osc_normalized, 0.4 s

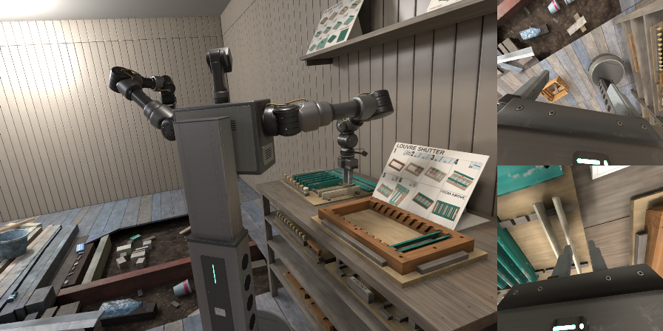R 472 -431 98, 1 2 -100, -79 -61 -2, 31. L 336 493 397, 0 0 -100, 0 -100 0, 110. Base. Camera -955 -550 560, 88 41 -24, 39 -91 -11

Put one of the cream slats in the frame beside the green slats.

[0.113, 0.069, -0.129, -0.010, 0.017, 0.010, 0.44, 0.000, 0.000, 0.000, 0.000, 0.000, 0.000, -1.00, 0.000, 0.000, 0.000]
